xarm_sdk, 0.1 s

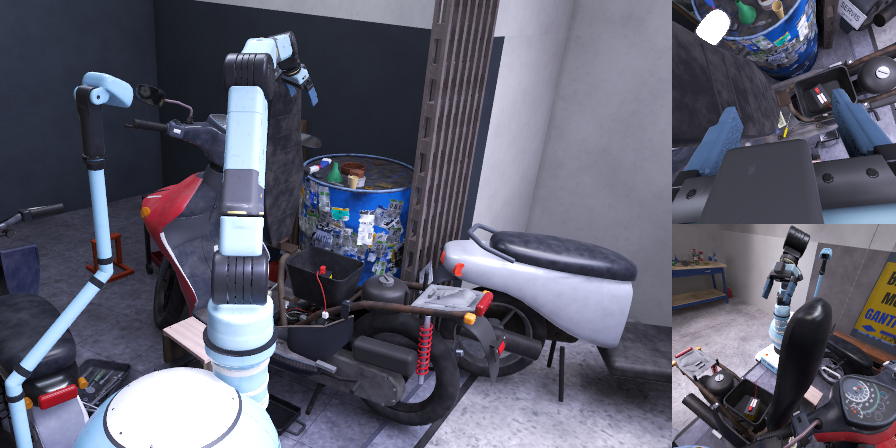R 813 453 1299, 60 14 -79, 4 -99 -14, 94. Camera -631 -955 1674, 70 59 -39, 66 -74 7
arm.set_servo_cartesian([813.1, 453.2, 1298.8, -170.1, -36.6, -3.4])
arm.set_gripper_position(850)

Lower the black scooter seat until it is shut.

arm.set_servo_cartesian([802.6, 495.7, 1334.1, -170.7, -40.2, 0.5])
